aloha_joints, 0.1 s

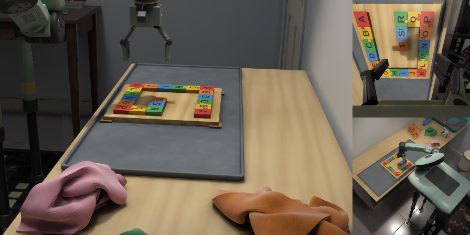R joints 86 112 -69 125 -61 93 133, 562 -102 153, 1 0 -100, -100 -1 -1, 104. Torso joints 556. Base. Camera 819 -1593 517, -11 93 -34, 99 12 1
[1.508, 1.950, -1.201, 2.183, -1.060, 1.627, 2.321, 0.87, 0.556, 0.000, 0.000, 0.000]

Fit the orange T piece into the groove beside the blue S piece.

[1.515, 1.942, -1.112, 2.177, -1.005, 1.701, 2.347, 1.00, 0.556, 0.000, 0.000, 0.000]
